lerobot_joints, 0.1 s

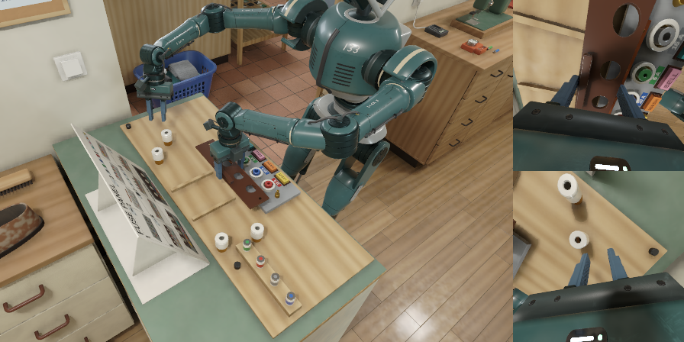R joints 78 53 -82 75 -88 72 -29, 571 -328 94, 18 22 -96, 76 -65 0, 33. L joints 87 10 -100 77 -90 79 -22, 489 -1 69, 0 0 -100, -100 -1 0, 69. Torso joints 429. Base. Camera 910 639 873, -44 -53 -73, -80 59 5
{"right_j1.pos": 77.8, "right_j2.pos": 53.1, "right_j3.pos": -81.9, "right_j4.pos": 74.9, "right_j5.pos": -88.3, "right_j6.pos": 72.1, "right_j7.pos": -29.5, "right_grip.pos": 30, "left_j1.pos": 87.2, "left_j2.pos": 10.0, "left_j3.pos": -100.4, "left_j4.pos": 77.4, "left_j5.pos": -90.5, "left_j6.pos": 78.7, "left_j7.pos": -21.8, "left_grip.pos": 63, "t1.pos": 429.2, "forward.pos": 0.0, "left.pos": 0.0, "turn_left.pos": 0.0}

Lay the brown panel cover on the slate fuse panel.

{"right_j1.pos": 77.7, "right_j2.pos": 51.6, "right_j3.pos": -81.2, "right_j4.pos": 66.1, "right_j5.pos": -91.2, "right_j6.pos": 67.9, "right_j7.pos": -16.7, "right_grip.pos": 30, "left_j1.pos": 87.9, "left_j2.pos": 12.0, "left_j3.pos": -100.5, "left_j4.pos": 84.5, "left_j5.pos": -90.9, "left_j6.pos": 79.1, "left_j7.pos": -16.8, "left_grip.pos": 49, "t1.pos": 429.2, "forward.pos": -0.1, "left.pos": 0.1, "turn_left.pos": 0.0}
